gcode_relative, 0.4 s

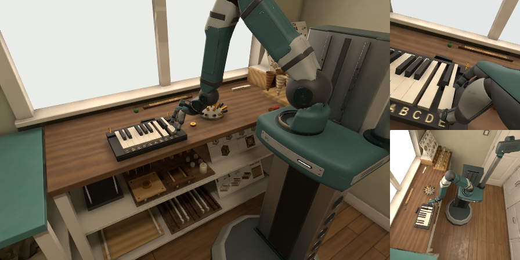R 277 -425 51, 47 -6 -88, -17 -98 -2, 32, tips 15 14 124, 15 77 125, 6 45 62. Base. Camera 629 350 574, -43 -73 -54, -86 51 0

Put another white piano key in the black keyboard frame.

G91 G1 X10.1 Y-0.3 Z-5.5 A0.1 B-1.2 C-0.1 S16.7
